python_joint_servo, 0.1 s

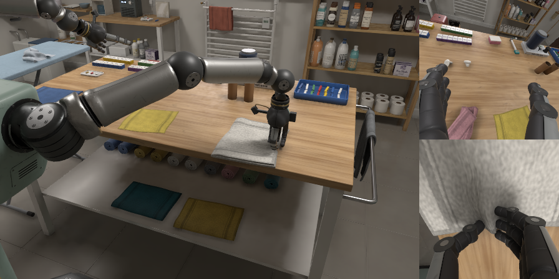R joints -64 142 -1 39 -39 67 108, 591 -665 864, 0 0 -100, 100 0 0, 15, tips 0 -16 143, 23 17 146, 0 16 146, -23 16 146. L joints 138 24 -125 96 -42 -8 -105, 738 75 1111, 81 -20 -55, -10 -97 20, 126, tips 0 76 145, 23 -74 147, 0 -74 147, -23 -74 147. Torso joints 582. Camera -398 -818 1466, 80 32 -51, 37 -93 -1
right.servo_j([-1.121, 2.485, -0.023, 0.686, -0.673, 1.164, 1.893])
right.gripper.move(0.015)
right.move_thumb(0.000, -0.016, 0.143)
right.move_index(0.023, 0.017, 0.146)
right.move_middle(0.000, 0.016, 0.146)
right.move_ring(-0.023, 0.016, 0.146)
left.servo_j([2.401, 0.419, -2.173, 1.680, -0.731, -0.137, -1.833])
left.gripper.move(0.126)
left.move_thumb(0.000, 0.076, 0.145)
left.move_index(0.023, -0.074, 0.147)
left.move_middle(0.000, -0.074, 0.147)
left.move_ring(-0.023, -0.074, 0.147)
torso.move(0.582)

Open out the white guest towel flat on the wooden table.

right.servo_j([-1.104, 2.494, -0.042, 0.683, -0.680, 1.183, 1.886])
right.gripper.move(0.032)
right.move_thumb(0.000, -0.028, 0.145)
right.move_index(0.023, 0.027, 0.147)
right.move_middle(0.000, 0.027, 0.147)
right.move_ring(-0.023, 0.026, 0.147)
left.servo_j([2.402, 0.420, -2.173, 1.681, -0.731, -0.137, -1.833])
